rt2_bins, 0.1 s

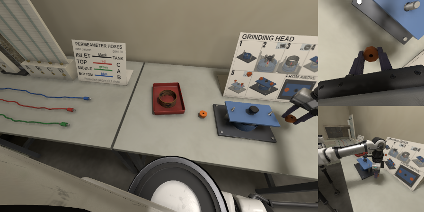R 664 -420 63, 0 0 -100, 55 83 0, 32. Base. Camera 242 22 489, 59 18 -78, 29 -96 0

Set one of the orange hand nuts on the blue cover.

0 128 128 132 128 128 130 254 128 128 128
